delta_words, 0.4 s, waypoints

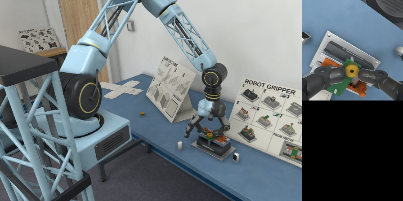R 220 624 898, -3 100 1, -95 -3 32, 18, tips 0 -23 159, 30 95 176, 0 19 161, -30 100 175. Base. Camera 717, -3 44 90, 100 6 0

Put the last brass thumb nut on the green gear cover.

R up 15 open 14t500494499i500520489m500507499r500516490 B500500500
